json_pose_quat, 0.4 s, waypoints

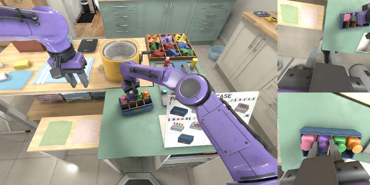R 585 47 95, 0 1 -100, 51 -86 -1, 34. L 449 226 351, 0 -1 -100, 0 -100 1, 35. Base. Head 0 52. Camera 125 0 707, 62 0 -79, 0 -100 0
{"right": {"position": [0.585, 0.047, 0.095], "rotation": [0.003, -0.964, -0.265, -0.001], "gripper": 0.034}, "left": {"position": [0.449, 0.226, 0.351], "rotation": [0.003, 1.000, 0.001, 0.000], "gripper": 0.035}, "base": [0.000, 0.000, 0.000], "head": [0.000, 0.907]}

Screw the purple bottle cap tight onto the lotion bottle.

{"right": {"position": [0.584, 0.048, 0.093], "rotation": [0.000, -0.728, -0.685, -0.001]}, "left": {"position": [0.448, 0.227, 0.351], "rotation": [0.002, 1.000, 0.001, 0.000]}, "base": [0.000, 0.000, 0.001], "head": [0.002, 0.908]}
